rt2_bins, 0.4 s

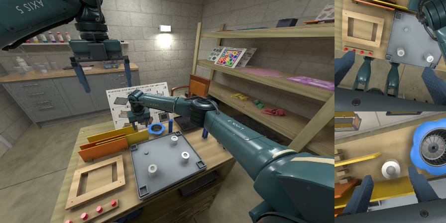R 636 -86 108, 20 0 -98, 1 -100 0, 58. L 494 0 416, 0 0 -100, 0 -100 0, 110. Base. Head -23 33. Camera 112 -35 536, 77 -33 -54, -39 -92 0

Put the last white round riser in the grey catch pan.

0 128 128 126 127 127 129 121 128 128 128 128 128 128 0 128 128 128 128 128
